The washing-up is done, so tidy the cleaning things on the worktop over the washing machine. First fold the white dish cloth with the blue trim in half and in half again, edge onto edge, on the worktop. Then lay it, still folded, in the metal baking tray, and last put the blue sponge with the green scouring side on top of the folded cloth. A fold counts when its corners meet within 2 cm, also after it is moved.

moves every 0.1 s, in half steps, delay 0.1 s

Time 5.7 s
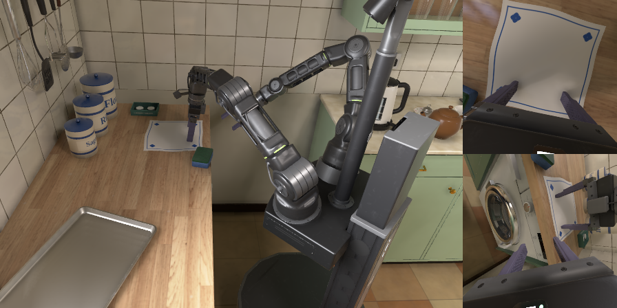C536 R506702590426567496433426496065e627610582 L468708573485599499492500600105e510623498

L564510507500502494500
L553510507500502494500
L542506504
L529486501
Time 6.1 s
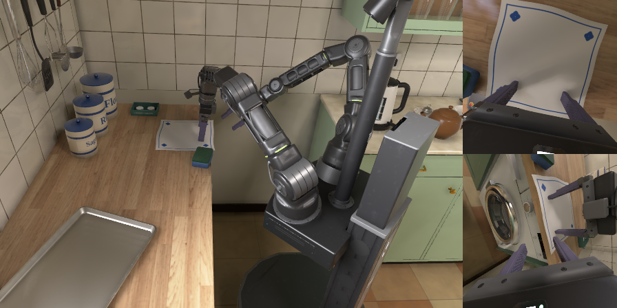C536 R506702590426567496433426496065e627610582 L479708575487599499494500600105e513620497

L518466498498504499490
L520454489487520507490
L532458481477538516460
L549466475467554525460e565472521
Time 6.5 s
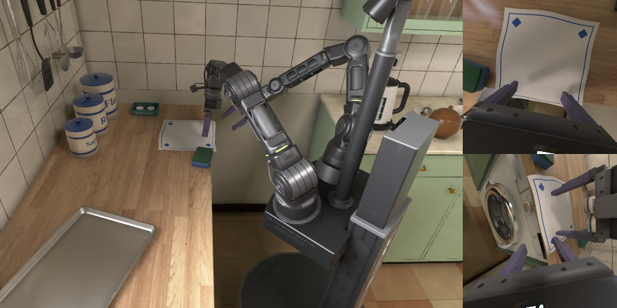C536 R506702590426567496433426496065e627610582 L484701573484598494504506600105e516617497

L558476469458566529460e593464526
L560484466455570532500e605464523
L563498465452574529500e608470518
L546506470455572532460e594480511
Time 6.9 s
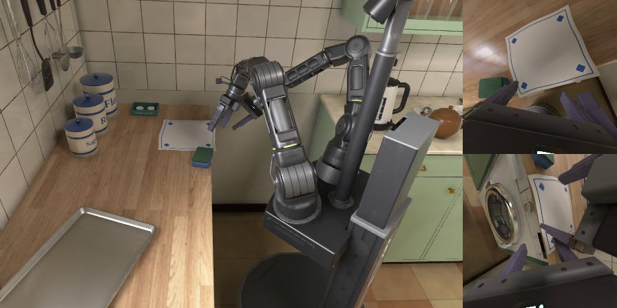C536 R506702590426567496433426496065e627610582 L496697567456588481545540580099e533609501

L537518476455572532465e572490508
L539534482453574533500
L526536479453570533500
L533544483459564533500
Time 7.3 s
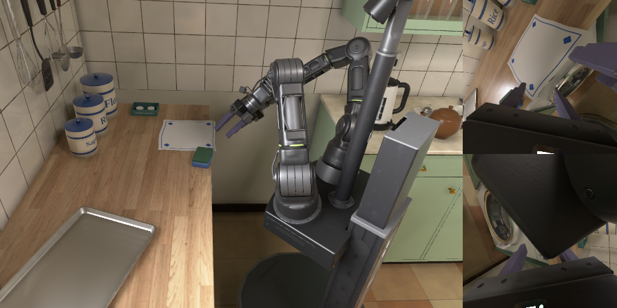C536 R506702590423564496437423495065e629613584 L502701562431571486564569534063e548605500

L511524487471544526500
L504512491485522514500
L501502496495508505500
hold
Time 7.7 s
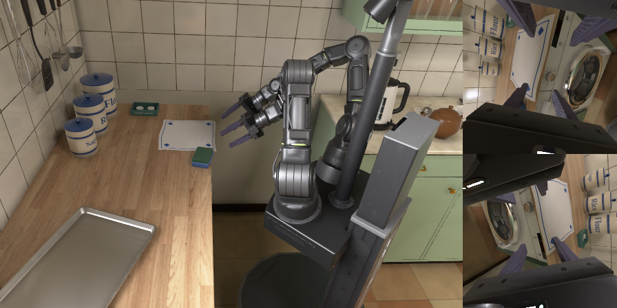C536 R506702590426567496433426496065e627611582 L505706560418557496557582503060e556607503

hold
R484508500500500506500 L484506496500498500505
R464518503500500515500 L467512494
R448526505499500521500 L453514493
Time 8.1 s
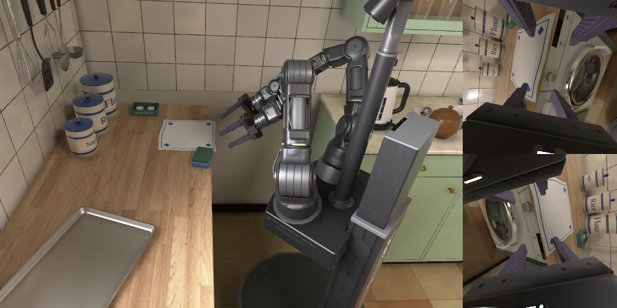C536 R504704590424564496436424497065e626612583 L502707560418557496557582503060e556607503

R441526503498502523500 L448514490500498500500
R444518500500502516500 L450510492
R450508498500500508487 L455504493502500500487
R456502497501500504500 L464498495502500500500
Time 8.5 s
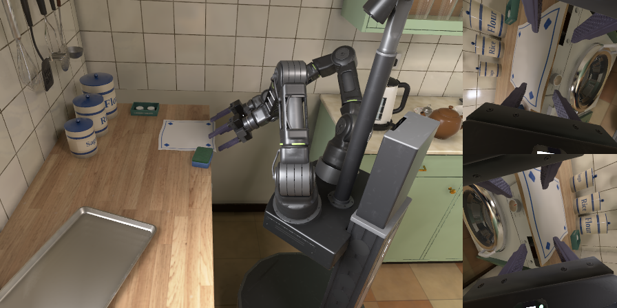C536 R490709591416554495446416498065e619627595 L490709559418557495557582503065e551608505

R466498496500500502474 L472496495500500500474
R484488496 L487490497
R501482496500500500471 L501482498500500500469
R508478498 L510478498
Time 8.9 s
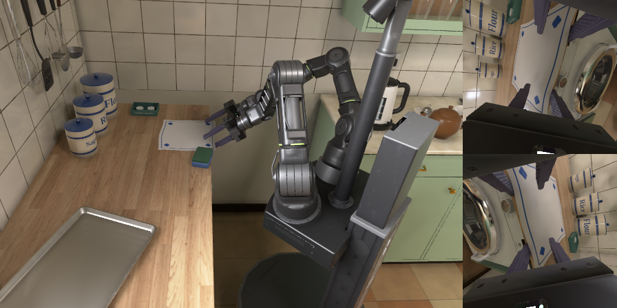C536 R485708591415553495447415497042e615627595 L487708559418557495557582503043e549608504

R508478500500500500476 L510478499500500500474
R508482498 L510482499
R508488498502500500481 L508488498500500500479
R508498498 L507498496
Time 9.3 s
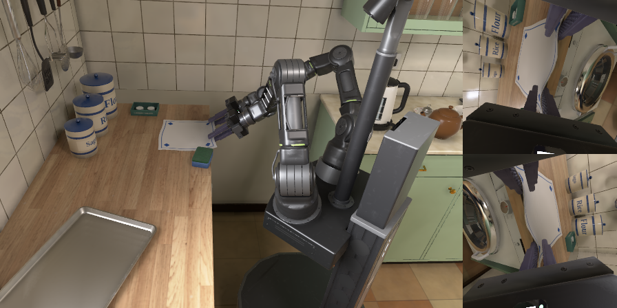C536 R487704591415553495447415497009e617624594 L489704559418558495557582503009e549606502

R508506498 L510506498
R508510498 L510510498
R508510498 L508510498
R505506497 L506506499
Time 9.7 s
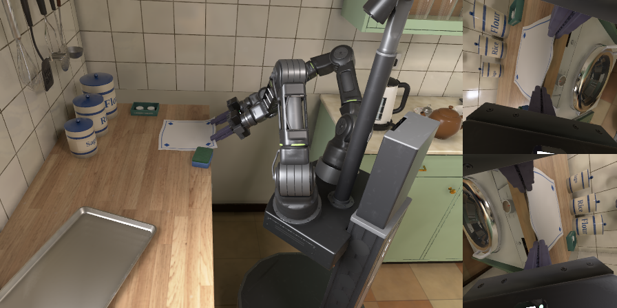C536 R489706591415553496447415497002e619625594 L491706559418557495557582503002e550607503

hold
hold
hold
R493480498500500498500 L493480496501500496500
R485460498500500494500 L484460496501500489500
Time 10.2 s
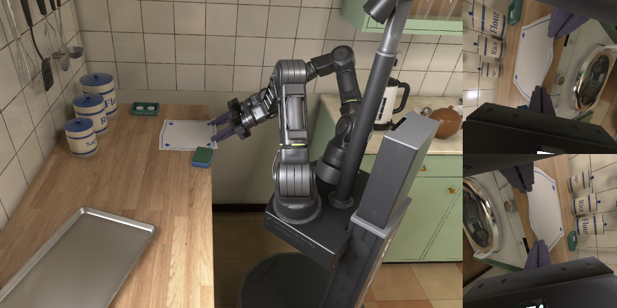C536 R489706591415553496447415497002e619625594 L491706559418557495557582503002e551607503

R476448494501500489500 L476448494502500485500
R469442493501500487500 L467442494501500481500
R457440494500500485500e447446439 L455442495503500479500
R447446493502500483500e432456437 L447446493502500475500
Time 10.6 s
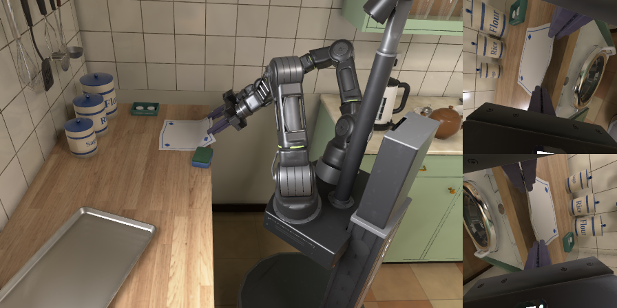C536 R484696591419559495441419497002e613616586 L486696558425566496566575504002e544601493

R436454492502500483500 L438456491501500473500
R432464492503502481500 L432468492503500472500
R430482491503502481500 L428486493503500472500
R425500488501502481500 L425500490503500472500
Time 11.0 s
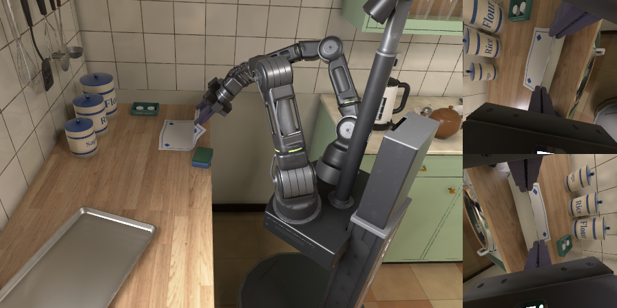C536 R469686590429570496430429496002e593611573 L471686557442582497581558505002e532600484

R425520490502500483500 L425520490501500473500
R430532493502500485500 L432532492502502475500
R443538494503500487500 L445540493502502477500
R455540495501500489500 L455540495503500481500
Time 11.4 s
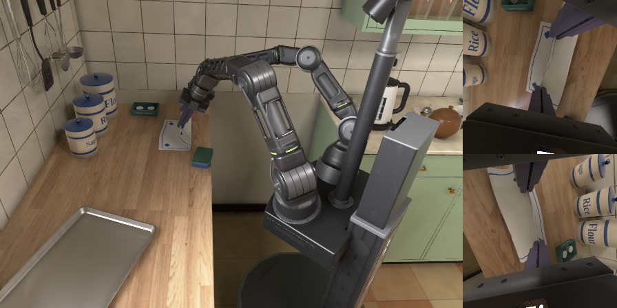C536 R453692589439579496421439496002e573623569 L455691556460592498592540505002e520607486

R466540494502502491500 L466542496502500485500
R472542497502500491500 L472544497501500487500
R479538497500500494500 L479540497501500489500
R485532498499500496500 L485532498502500491500
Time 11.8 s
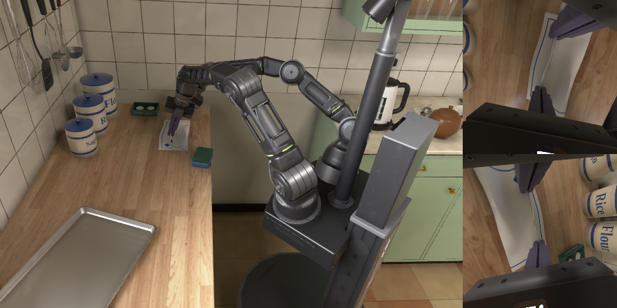C536 R446700588445584497417445496002e564632566 L447700555470595498595530506002e514612489

R493518498 L493516498
hold
hold
hold
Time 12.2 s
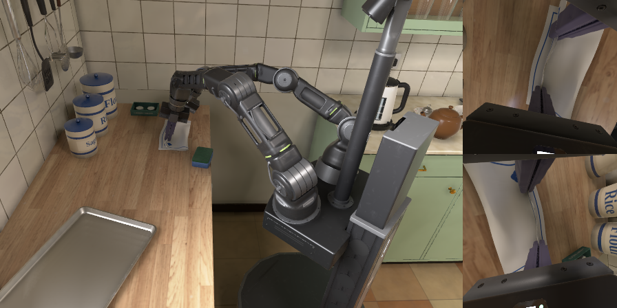C536 R443705587447585497416447496002e561638565 L445705555474597499596526506002e511616490

R502498500
hold
hold
L504500501
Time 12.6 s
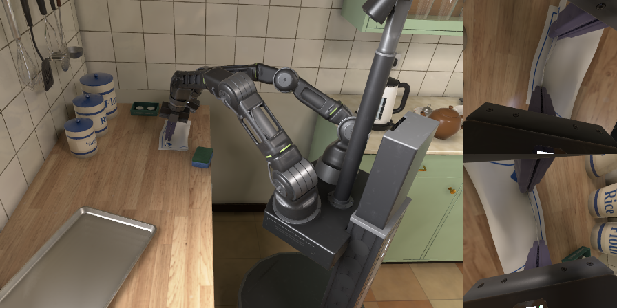C536 R443705588447584497416447496002e561638565 L445704555474597499596526506002e511615490

hold
hold
hold
R504498499502500500513 L501498498500500500513
hold
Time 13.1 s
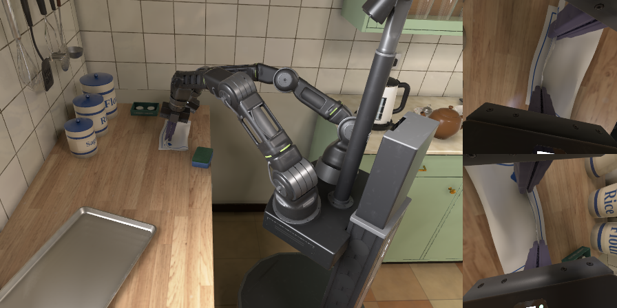C536 R443705588447585497416447496002e561638565 L445705555474597499596526506002e511616490

hold
hold
hold
hold
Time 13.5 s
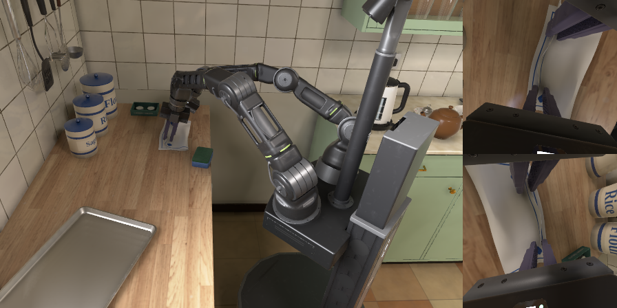C536 R443705588447585497415447495015e561637565 L445705555474597499596526506015e511616490

R500496498500500500515 L500496500500500500515
R496494499 L494496500
R491492498 L489496499
R489490499 L487494497
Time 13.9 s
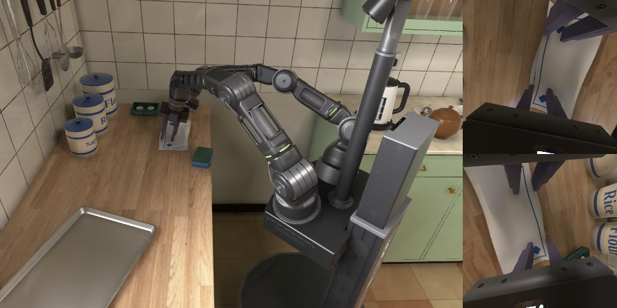C536 R442704588447585497415447495030e560638565 L444705555474597499596526506030e511616490

R483488498499500504500 L483490498
R473486499499500511500 L473488499499500504500
R470478497498500515500 L468478498500500506500
R475464498499500519500 L472464497500500506500
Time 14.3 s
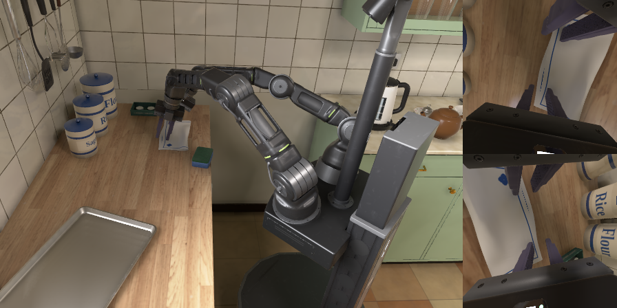C536 R437702587443582497418443496030e557644563 L439703555473596499596527506030e509618491

R494452501501502518530 L488452501502494508540
R529450507500500515500 L507452511505480505540
R562456515499500511500 L523462517509466502540
R584472524500500506500 L533478523513454501540
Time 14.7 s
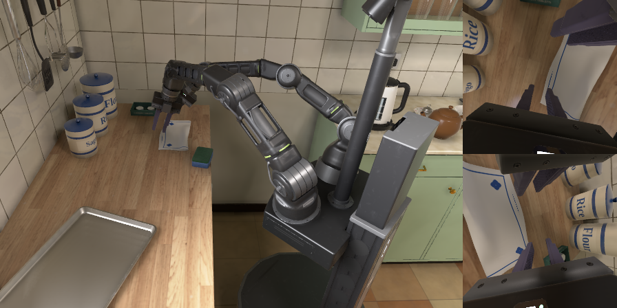C536 R441691589433574497426433497040e568629569 L438693557470595498593530520033e511617492

R597484523499500504500 L535486524515448500540
R600488522 L535490524516446498540
R600488522500498502500 L537492526516446498540
R600490520 L537496526516444498540
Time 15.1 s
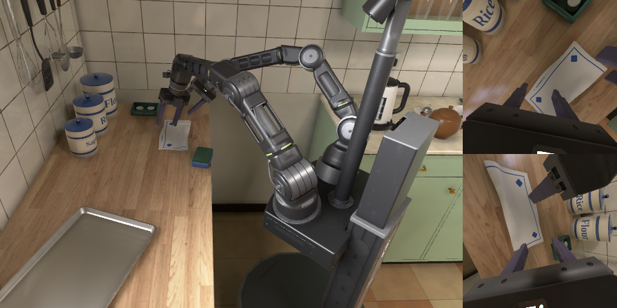C536 R459688594431572497428431497060e583618574 L444690562471596497580526554065e514617495

R598496510498498500505 L536498526516444500536
R594504495499498502500 L531502523516446500500
R585514476499500502500 L525504518514450498500
R573524461 L518504512512458499500
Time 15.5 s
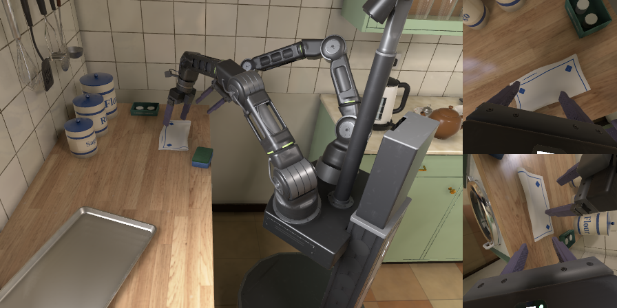C536 R482688594429570497430428497060e606608576 L452691568473596497547516587105e518618500

R562530451500498500500 L513504511512464499500
R557532446500498502500 L513504509510468499500
R554534443499500502500 L510504508510470499500
R553534441499500502500 L510504508510470499500
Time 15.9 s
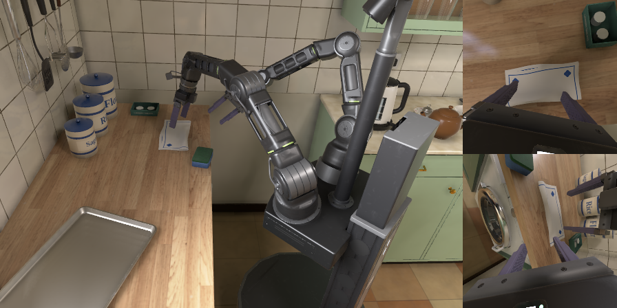C536 R495695583427569497431427496065e615604573 L455692570475597498522508597105e520619502

R551532442 L510504508510468499500
R552532444500500502500 L510506508508468500500
R545528449 L510506506508474498500
R534522463 L507504504506482499500
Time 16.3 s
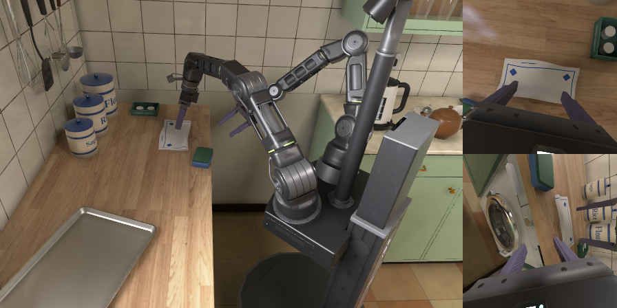C536 R505702571426567497433426497065e621602571 L457694572476597498500502600105e521619504

R521512476500498500500 L504502501504488499500
R510504489
hold
hold
